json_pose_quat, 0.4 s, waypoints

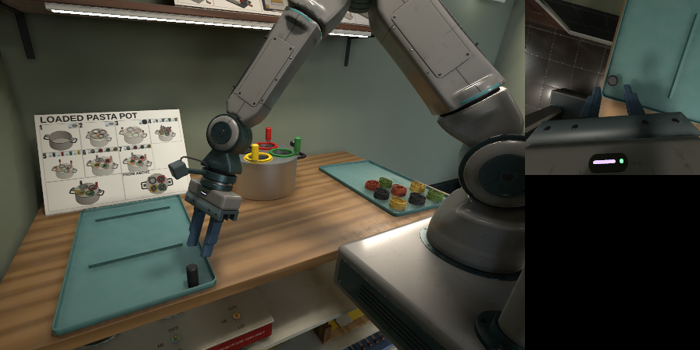R 313 437 972, -13 35 -93, 94 34 0, 37. Base. Camera -141 531 1308, 83 -42 -38, -44 -90 2
{"arm": {"position": [0.313, 0.437, 0.972], "rotation": [0.155, -0.565, -0.803, -0.108], "gripper": 0.037}, "base": [0.000, 0.000, 0.000]}

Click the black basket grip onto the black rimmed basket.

{"arm": {"position": [0.307, 0.457, 0.921], "rotation": [0.156, -0.565, -0.803, -0.110]}}
